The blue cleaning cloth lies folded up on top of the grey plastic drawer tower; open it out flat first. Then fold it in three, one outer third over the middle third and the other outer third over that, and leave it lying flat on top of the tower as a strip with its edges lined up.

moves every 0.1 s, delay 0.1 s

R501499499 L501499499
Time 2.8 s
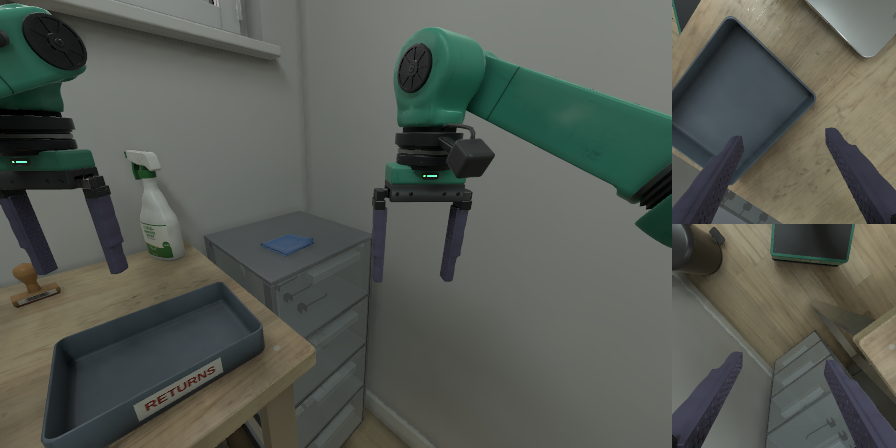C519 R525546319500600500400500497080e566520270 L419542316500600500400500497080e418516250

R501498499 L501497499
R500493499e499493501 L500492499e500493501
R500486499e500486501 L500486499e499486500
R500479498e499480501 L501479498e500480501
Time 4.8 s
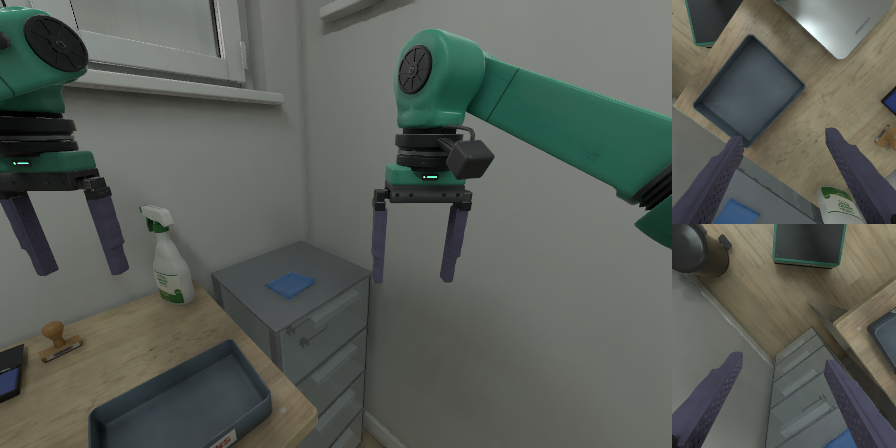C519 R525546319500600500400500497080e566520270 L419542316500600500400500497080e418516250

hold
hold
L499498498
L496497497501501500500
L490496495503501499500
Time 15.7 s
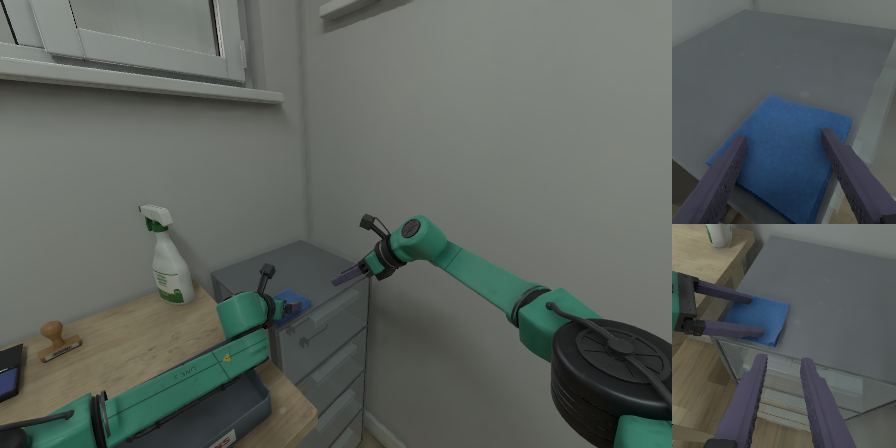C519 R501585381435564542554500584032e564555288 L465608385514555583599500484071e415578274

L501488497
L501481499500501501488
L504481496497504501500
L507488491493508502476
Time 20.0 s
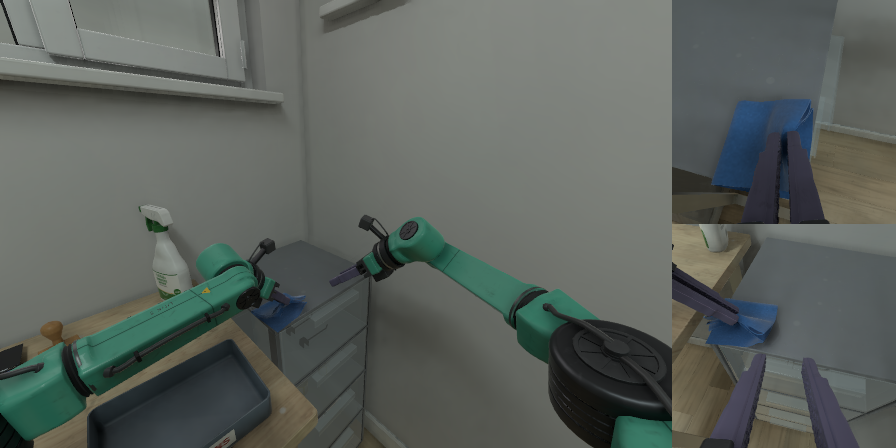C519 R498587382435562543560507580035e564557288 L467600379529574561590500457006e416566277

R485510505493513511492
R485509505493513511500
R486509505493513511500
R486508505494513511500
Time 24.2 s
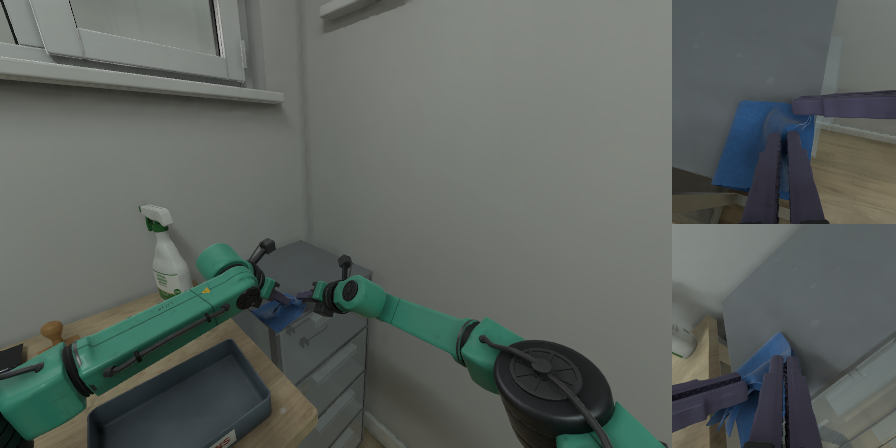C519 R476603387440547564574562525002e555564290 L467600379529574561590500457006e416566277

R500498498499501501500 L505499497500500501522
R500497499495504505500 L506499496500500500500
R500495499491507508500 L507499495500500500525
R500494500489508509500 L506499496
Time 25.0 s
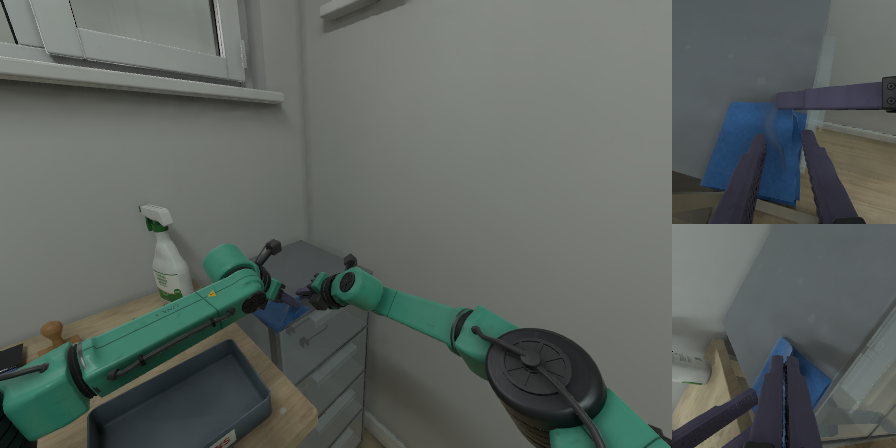C519 R475600388441550563561579495002e552559290 L470600378528574561590501457034e416566277

R499495500489508510500
R500495500489509509500
R499495499489508508500
R500495499493505505500
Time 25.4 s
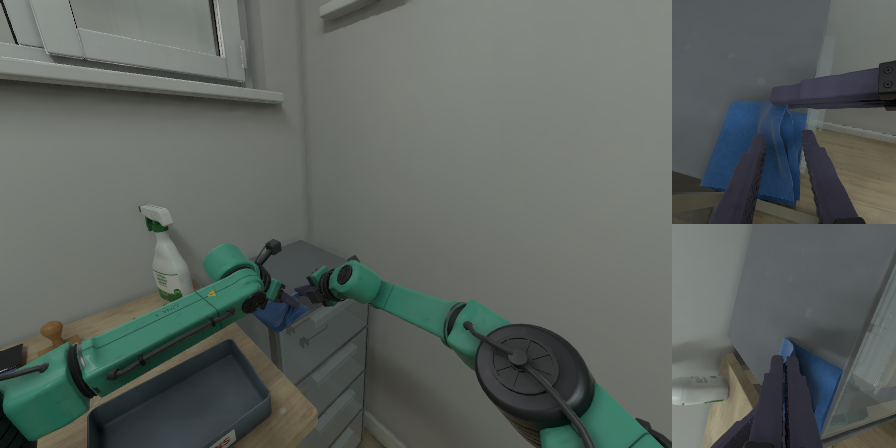C519 R474598389442553562548584474002e549558290 L470600378528574561590501457034e416566277

hold
hold
hold
R499496500 L499501502500500500504
R497492502 L496503504500500500507
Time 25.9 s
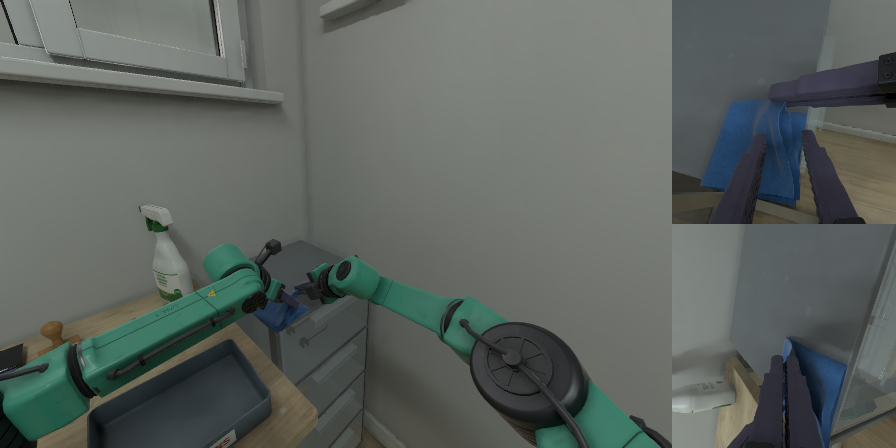C519 R474598389442553562547584472002e547558290 L470600378528574561590501457034e417566277

R496490502 L495503505
R496490502500501501500 L495503505
R496490502 L497505503
R497492502e484513500 L500506500
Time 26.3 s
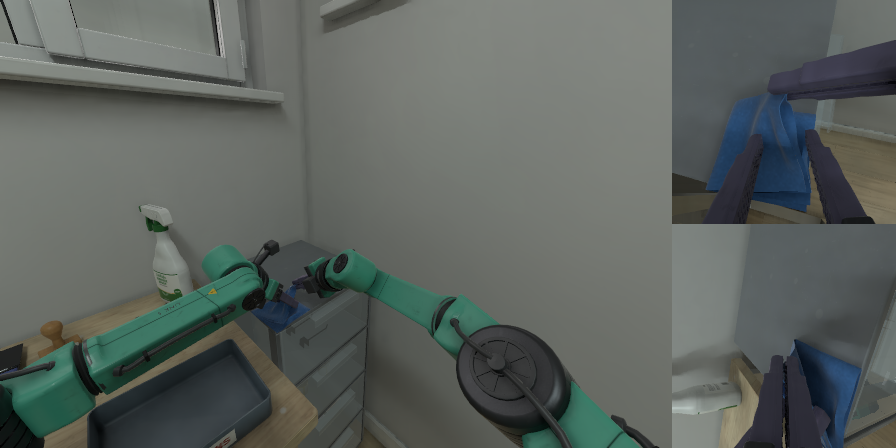C519 R472594390442553562546584471002e543559289 L468602381528575560590500457041e418567278

L501504499
R501498499
hold
hold
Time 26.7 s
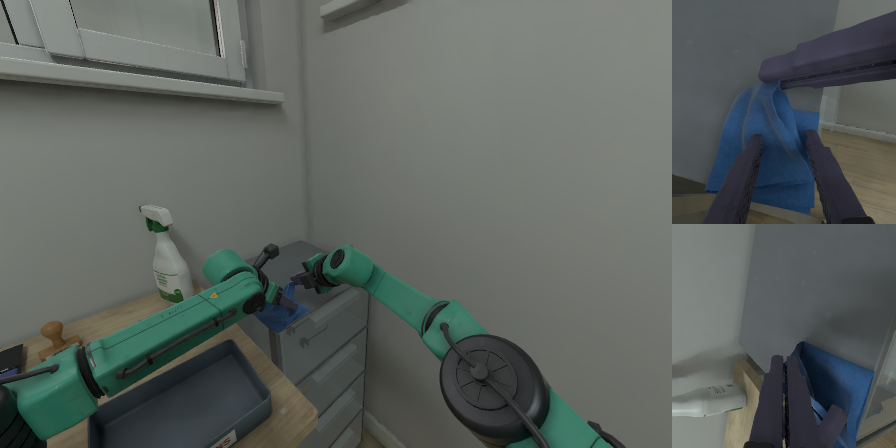C519 R471592391442553562546584471002e540561289 L468604381528574560590501457041e418567278

hold
hold
R502499497
R502499496
hold
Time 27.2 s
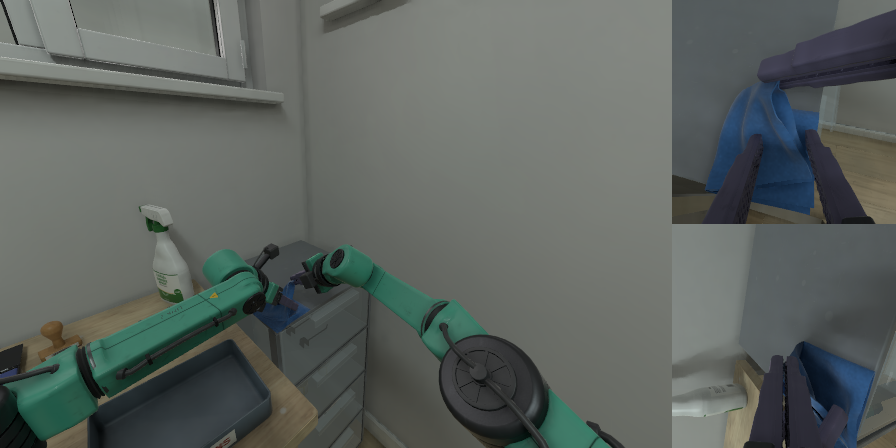C519 R471593391442553562546584471002e541561289 L468604381528574560590501457041e418567278

hold
hold
L499499499500500500490
L497499500500500500490
L497499500500500500490
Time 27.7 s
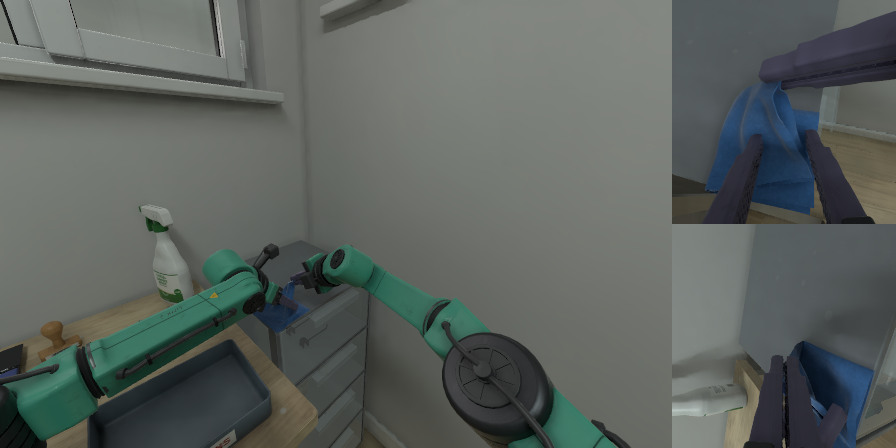C519 R471593391442553562546584471002e541561289 L468604381528575560590501457034e418567278

L498499500500500500490
L498499500500500500490
L497499500500500500490
L497499501500500500490
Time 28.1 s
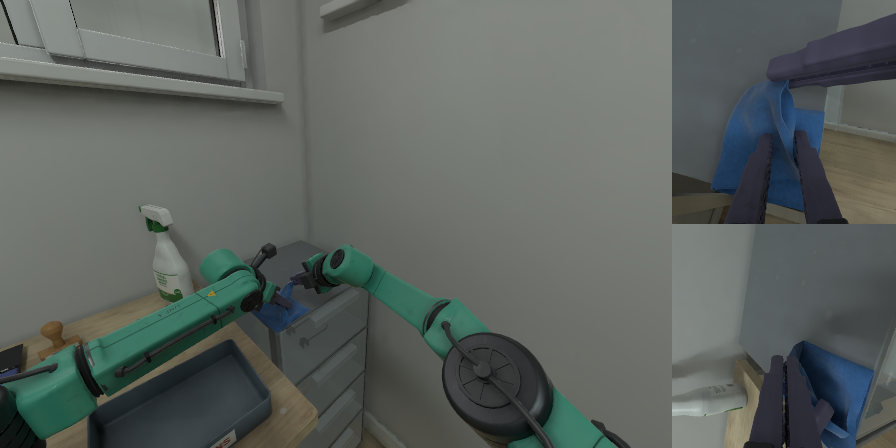C519 R471593391442553562546584471002e541561289 L466604381528575560590500457011e418567278

L497499501500500500494
L499498499500500500494
L500498498501500500504
L501499499
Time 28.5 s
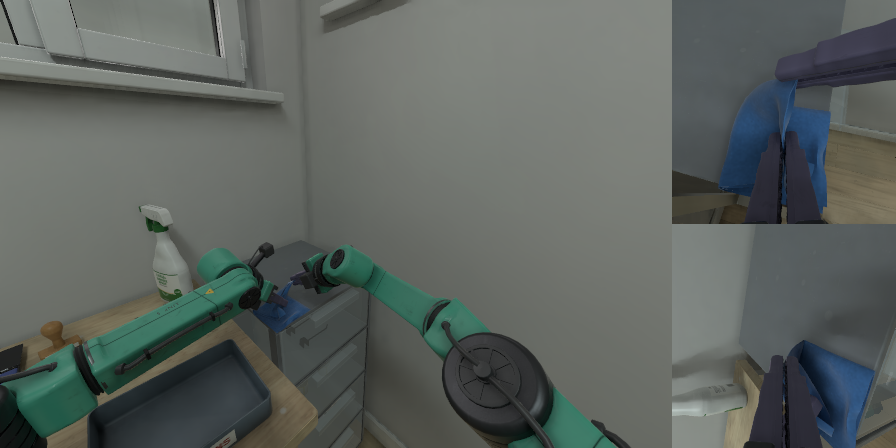C519 R471593391442553562546584471002e541561289 L465604382529575560590500457003e417567277

L501500499500500500495
hold
hold
hold
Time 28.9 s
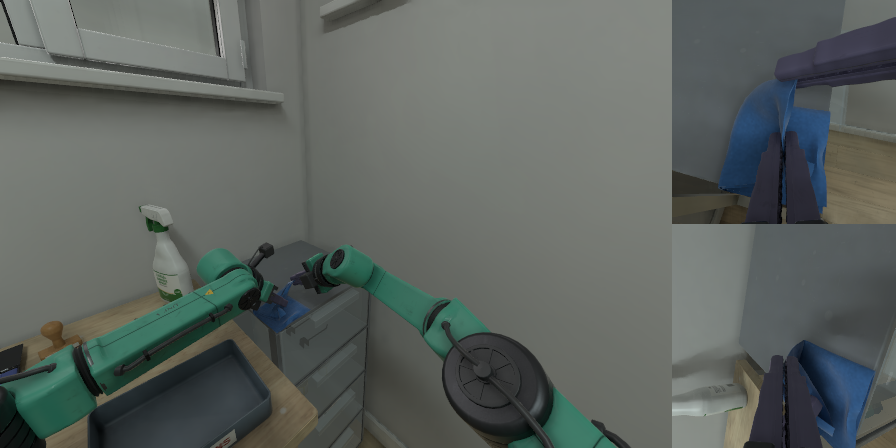C519 R471593391442553562546584471002e541561289 L465604382529574560590500457003e418567278

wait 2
R501499497500500500515
R501499498500500500514
hold
R501499497
R504498496500500500506
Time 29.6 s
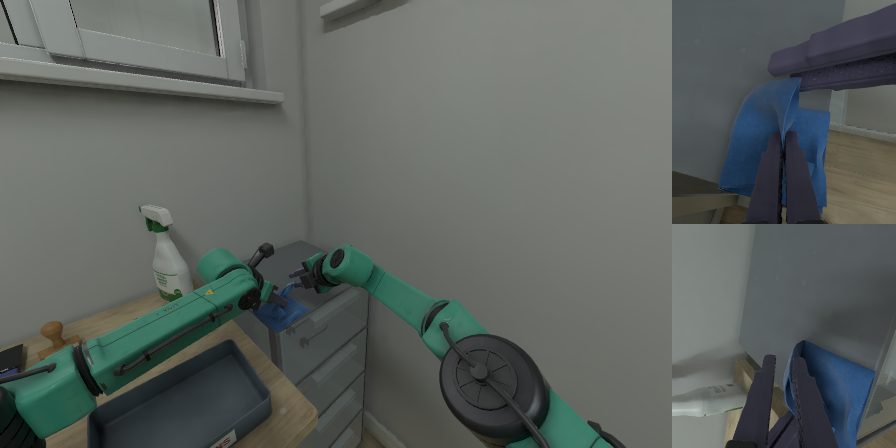C519 R471593391442553562546584471016e541561289 L465604382529574560590500457003e418567278

R508496496
R514492495500500500504 L502498495499499501500
R521488495 L505497489497498501500
R522488495502498499500 L506497486497498502500
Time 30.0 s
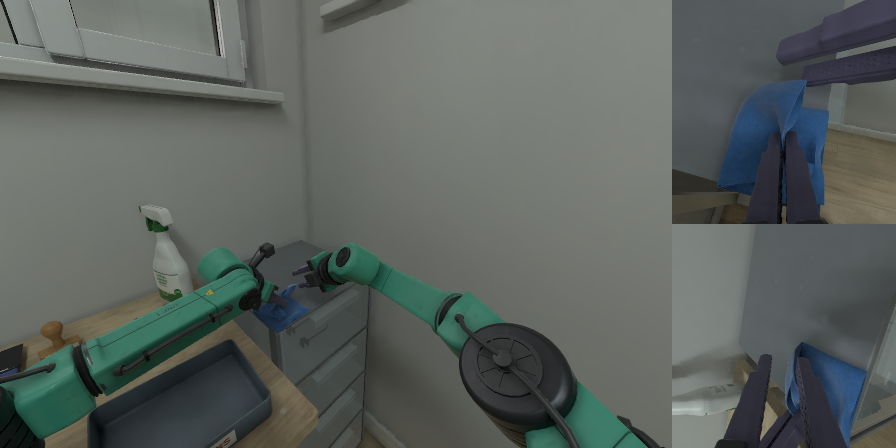C519 R476590390442553562546584471024e548556289 L466604380527576559591500458003e417567277

R515494495503495496500 L506497488497499502500
R508498495504494495500 L505498490498499501500
R505499496505494494500 L504499491498499501500
R505499496506494494504 L504499491498499501500
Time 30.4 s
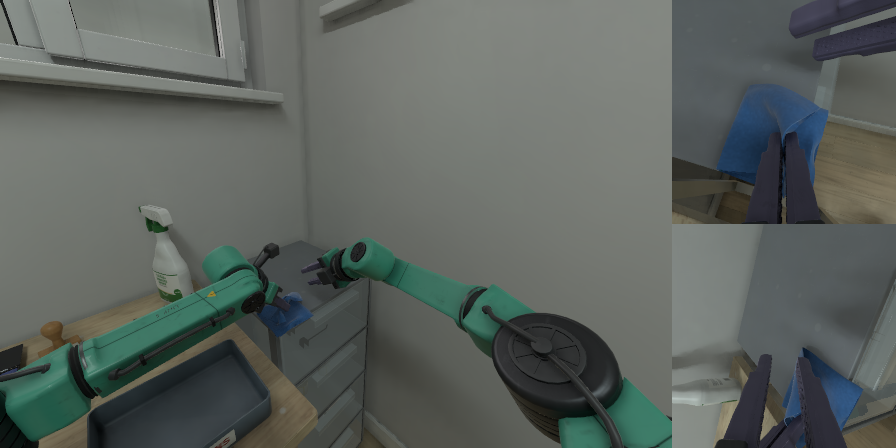C519 R481588389441553561554582480024e553554289 L468603376524578557592501460003e416566277

R506499496505493494500 L505499491498499500500
R507499495505493494500 L506499492
R506499495505494494500 L506500492499499501500
R506499496505494495500 L506500492
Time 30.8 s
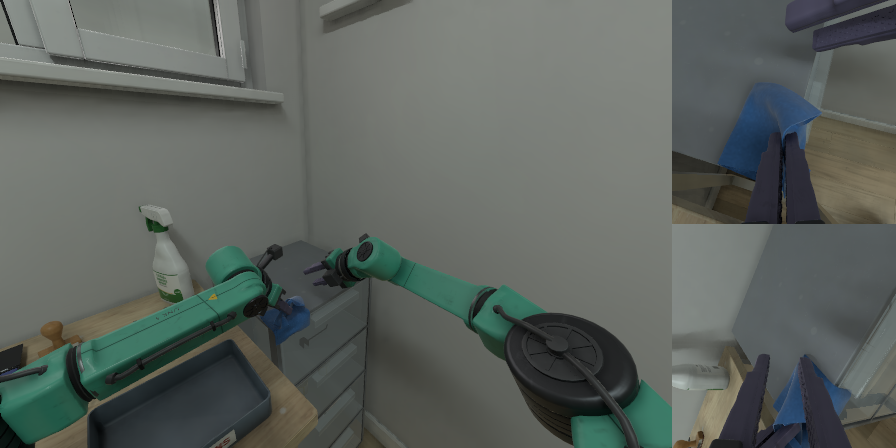C519 R483588388440554559562578492028e556554289 L470603373523580556592500461003e416566277

R506498496505493495500 L506500492499500501500
R505499496505493494500 L506500492498500500500
R505499496505494494503 L506500492
R504499496504495495500 L505499494499499500500
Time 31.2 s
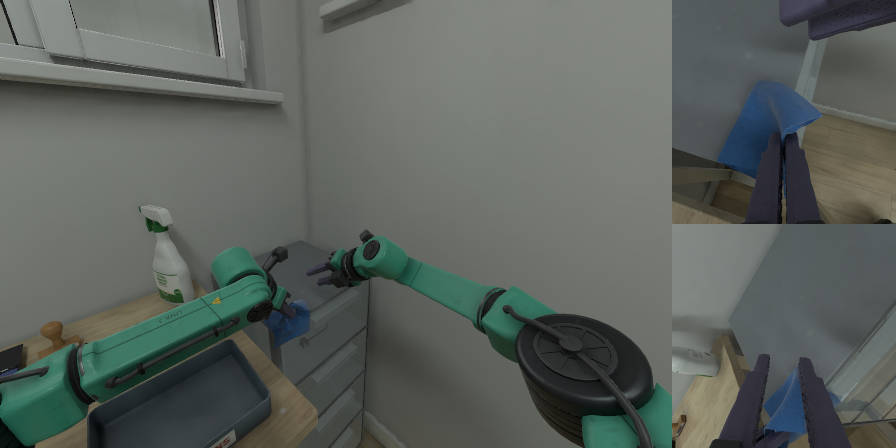C519 R485588387439555557569572504028e558555289 L473603370523581555592500461003e416566277

hold
R501499498501500500496 L501499498
hold
R501499498500500500500
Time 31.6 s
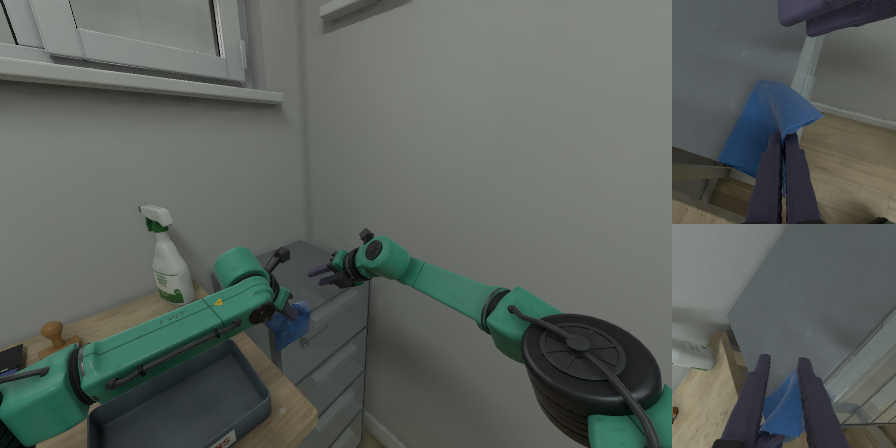C519 R486588387439554557570571507026e559554289 L473604369522581554593500462003e416566277

hold
hold
hold
hold
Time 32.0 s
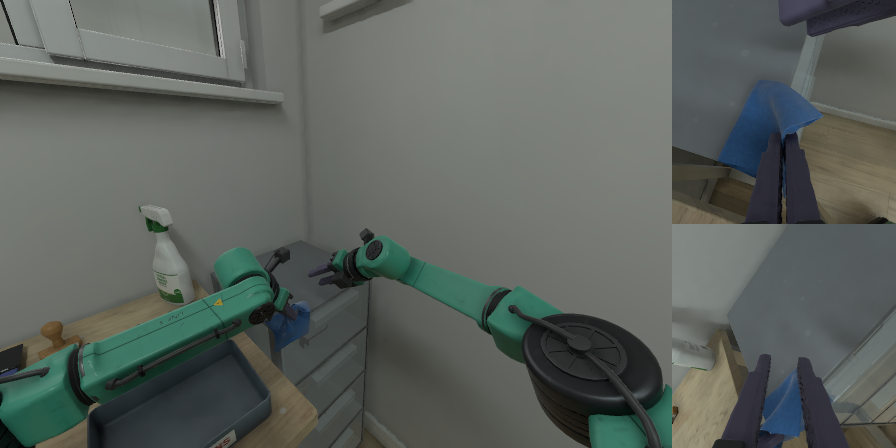C519 R486588387439555557570571507026e559554289 L473604369522581554593500462003e416566277

R500499499 L500499499
R499499499
hold
hold
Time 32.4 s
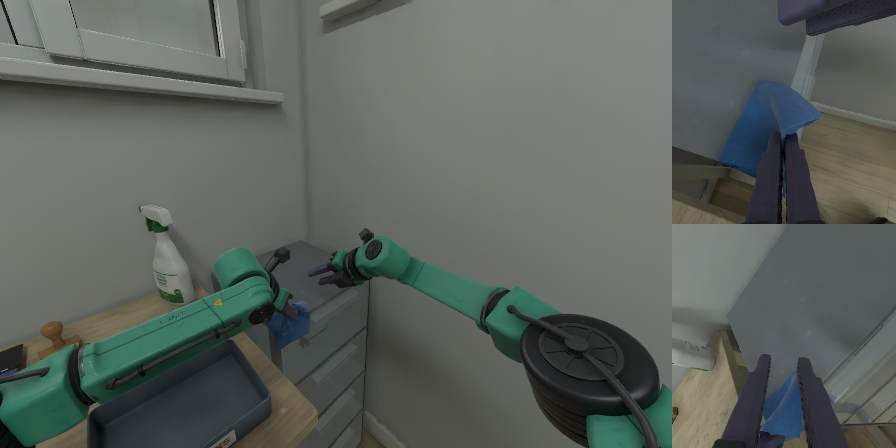C519 R486588387439555557570571507026e558555289 L473604369522581554593500462003e416566277

hold
R504499497504495496500 L494488504501495499500e502493502
R508499495508491491504 L488476510501490497500
R511499494509489490500 L484473514500487496500
R510498494509489490500 L482476516500487496500
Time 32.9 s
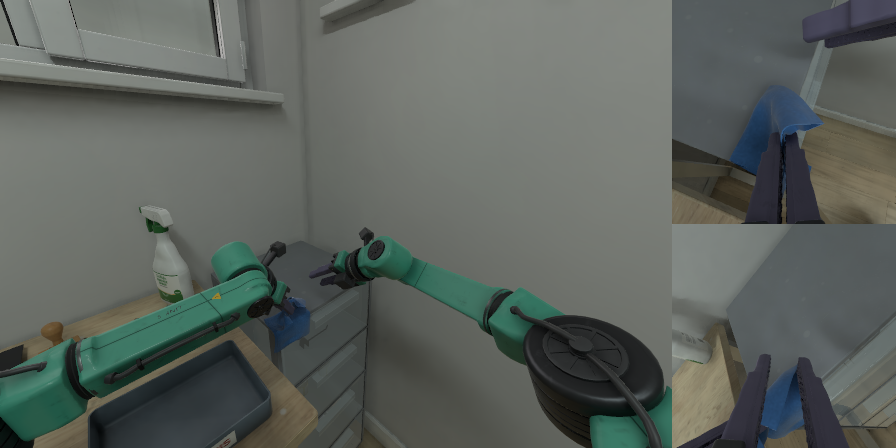C519 R488589386439556556575564519026e561555289 L470598373519580557596497471003e417563278

R510499494509489490500 L479481519501487496500
R509499494509488490500 L477488520502487496500
R509499494508488489500 L475494520502487496500
R509499495508489489500 L475500520502487496500
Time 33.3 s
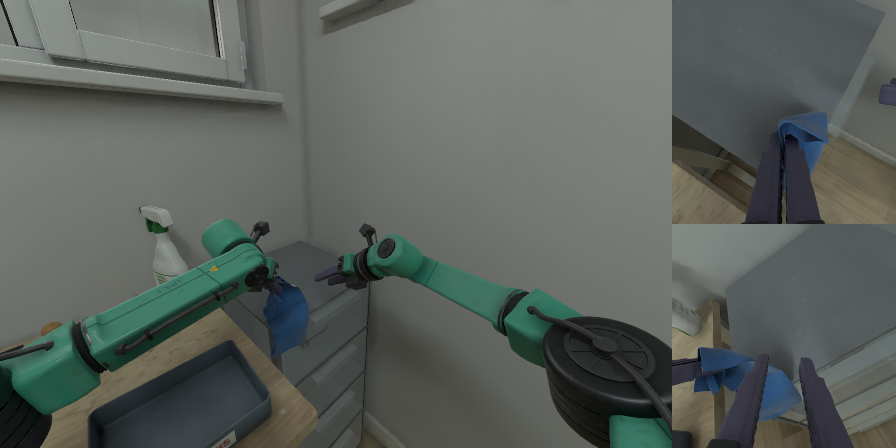C519 R492589384438558553578548540030e564555288 L460591381513579560599491490003e420561279

R509499495509489490503 L476505519502487496500
R510499494509489490500 L478508518502488496500
R510499494509489490500 L480512516502488496500
R509499494509489490497 L482514514502487496500
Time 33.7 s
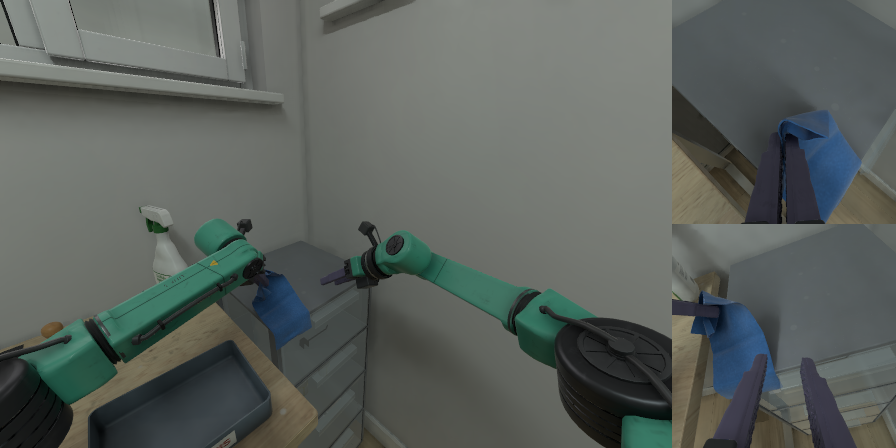C519 R496588383438560551576529558033e567554287 L450594390507577563599485508003e424563281

R510499494509489490500 L483515513502487496500
R510499494509489490500 L485516511502488496500
R509499494509489490500 L487517510503488496500
R508499494508489490500 L489515508504488497500
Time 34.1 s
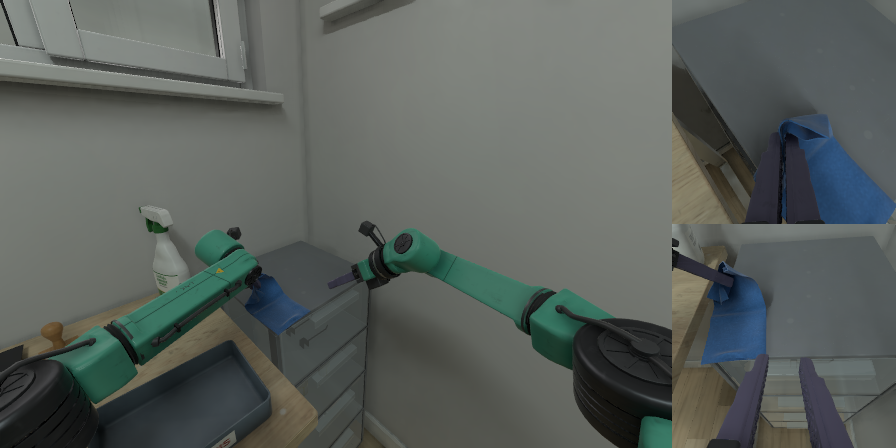C519 R500589381439563549568509572030e570554286 L443601396500575566594478525003e428566283

R506499496505493494500 L493509504503492498500
hold
L500499498501500500500
L500499498
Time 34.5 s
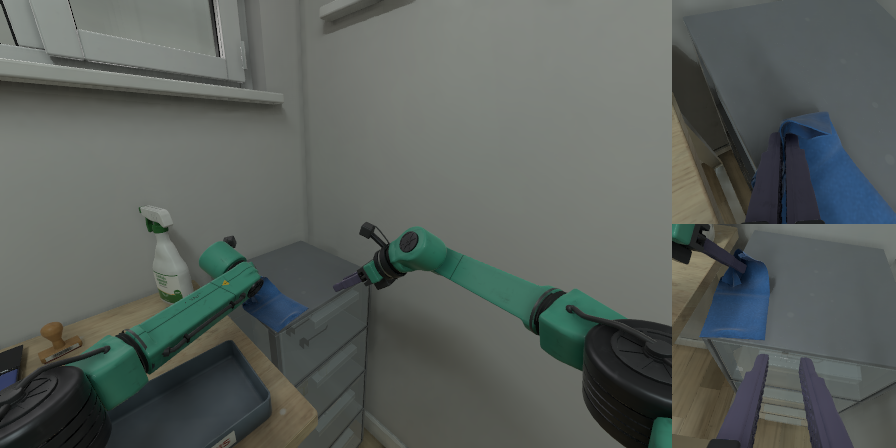C519 R502589380440564548562500578030e570554286 L440605398495573568591475533003e429568283

hold
hold
hold
R482507500501501501503
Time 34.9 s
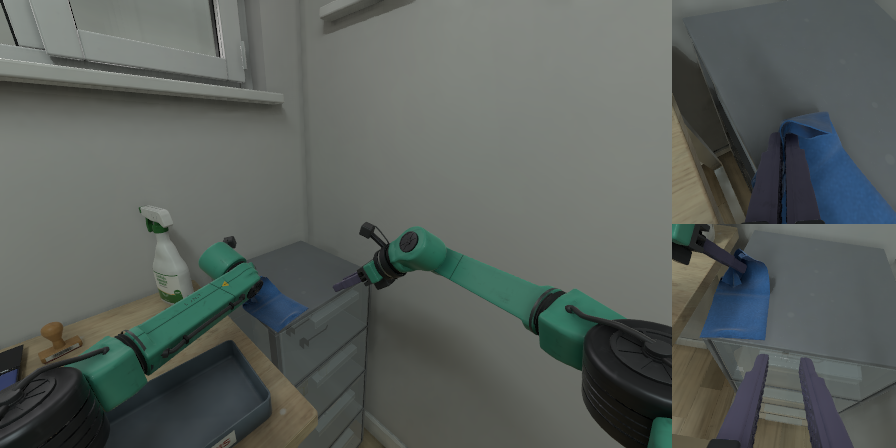C519 R502589380440564548562500578030e570554286 L440605398496573568591475533003e429568283

R463515502502502502506
R454519503502503502500
R455519503503503502500
R456519503503502503500
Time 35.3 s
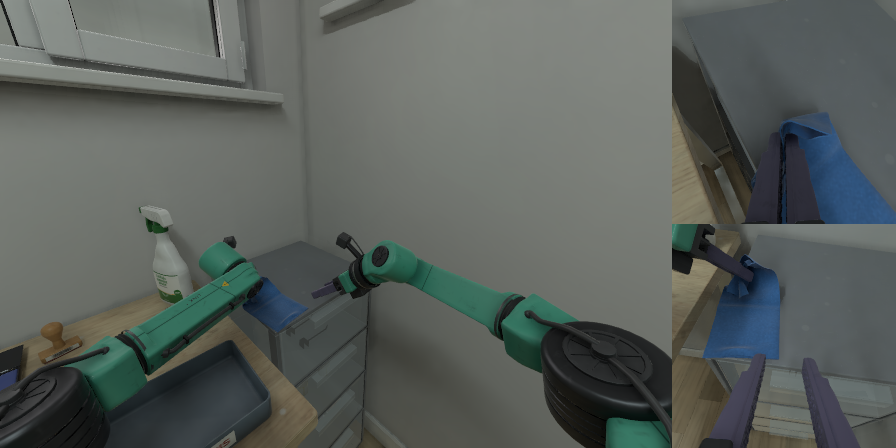C519 R485596382440561551565500576036e560558289 L440605398496573568591475533003e429568283

R456519503503502503504
R455520502503503503500
R458519502503503503500
R471516501
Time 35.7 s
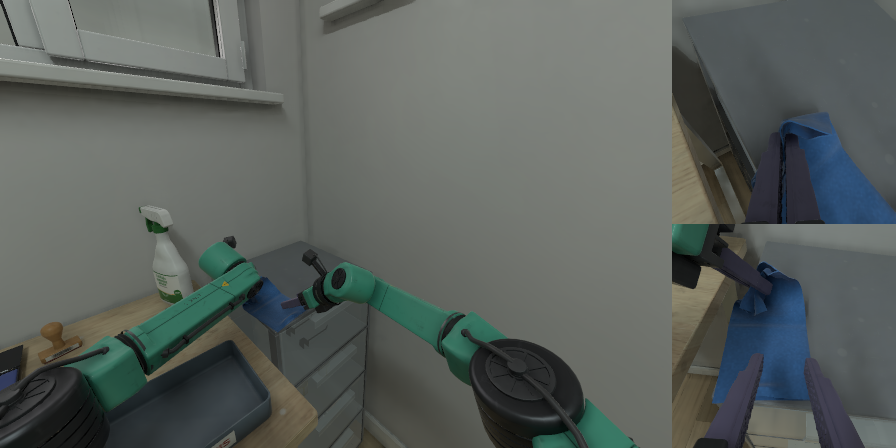C519 R466605383439557555567500574040e543566290 L440605398496573568591475533003e429568283

R485513499
R496509498
R501505497 L502499498500501501500
R504501496500503500500 L503500500501506503500
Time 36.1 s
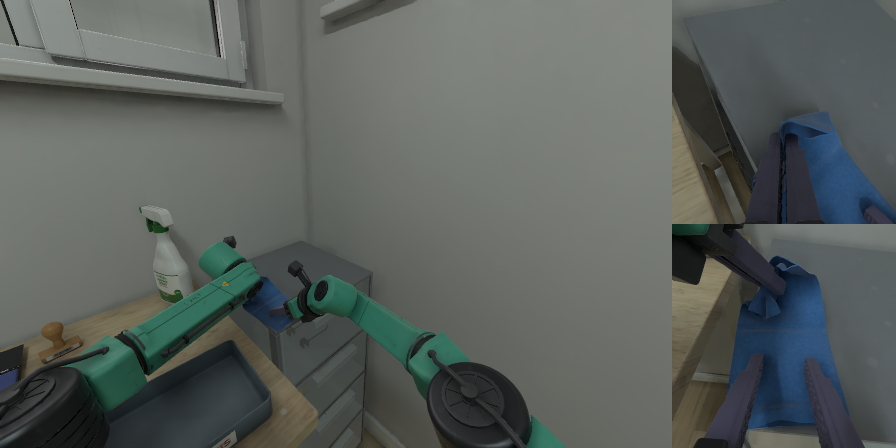C519 R462610384439556556567500574040e537571288 L440605398496573568591475532003e429568283

R505500494499505499500 L504501502502512506500
R505500493499505499500 L504502502502515507500
R506500493499505499500 L505502502503516507500
R506499493500505499500 L505501502504516507500
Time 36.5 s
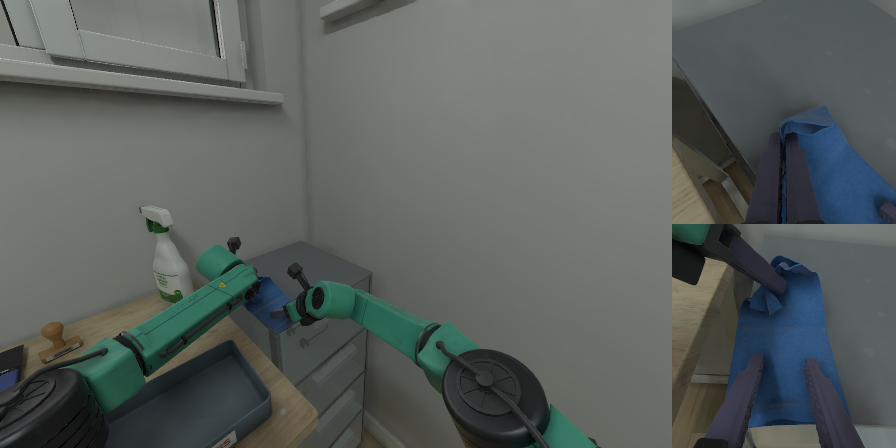C519 R463610382444557560573500569040e542565290 L442606399503571570598484512003e429568283

R506500493500505500500 L505501501504514507514
L503500500502509505509
R502500497499501500500
hold
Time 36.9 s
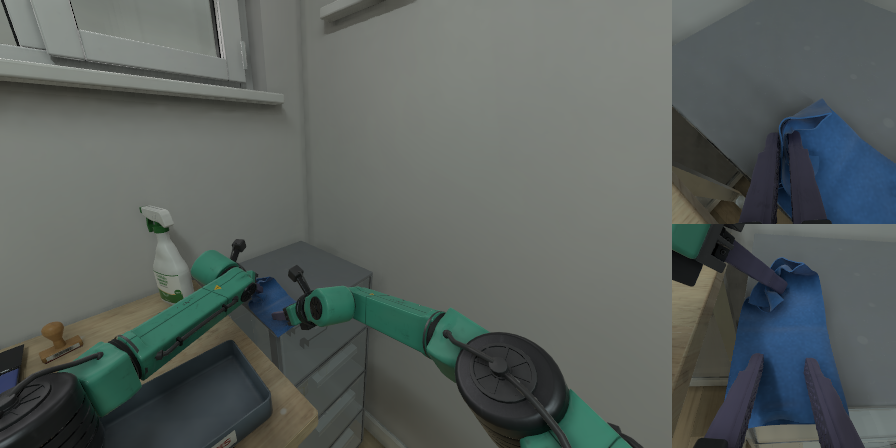C519 R465610381446557563576500565040e544561290 L443607400508569572600491498013e428569283

R501500498
R501500498500500499500
L500499499501500500516
R502500497 L494500503505501501500
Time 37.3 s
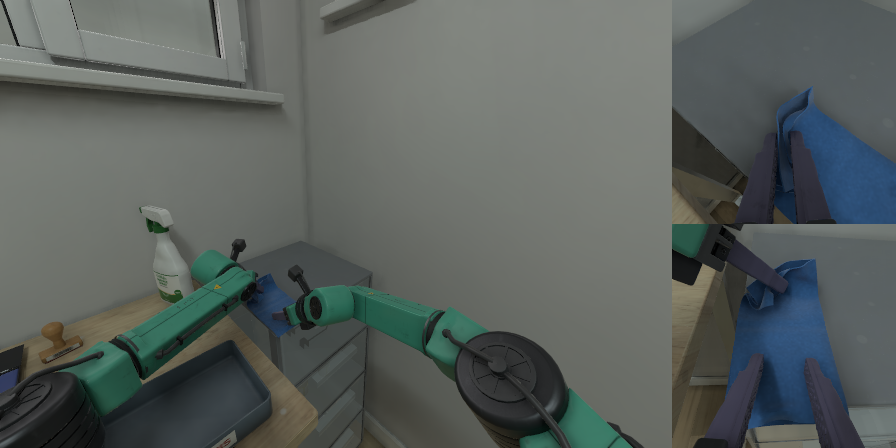C519 R465610381447557563576500565040e544561290 L443607401508569572600491498017e428569283

R502500496 L487502507509502502527
R502500496 L484503508511503502500
R502500496 L483501509512503502513
R503500495 L484501509510503502500
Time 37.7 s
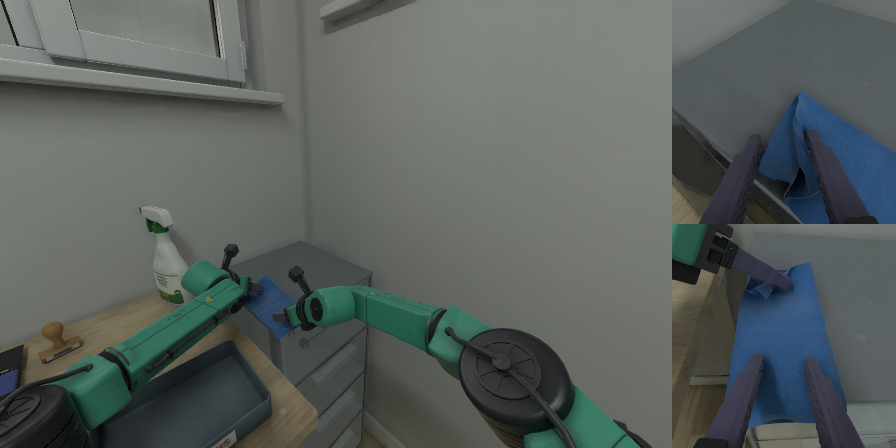C519 R466610380447557563576500565040e546559290 L437608404509558581600494493056e425573281

R503500495 L486500509507503503500
R503500496 L490500509506502504500
R503499497 L493498508507502503500
L495494505506501502500
